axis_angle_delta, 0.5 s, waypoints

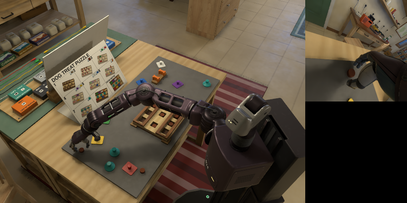R 625 -326 40, 0 0 -100, 100 8 0, 43, tips 12 12 105, 20 67 105, 6 67 105, -9 34 56, -18 32 50. Base. Camera 422 426 1120, -14 -67 -73, -98 20 0

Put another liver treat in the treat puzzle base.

position: 0.0 -0.2 -1.5; rotation: -0.27 -0.96 0.01 0.1; gripper: 2.0; thumb: 0.0 1.0 0.0; index: 0.0 -1.0 0.0; middle: 0.0 -1.0 0.0; ring: 0.0 0.0 0.0; little: 0.0 0.0 0.0
base: 0.0 0.0 0.0
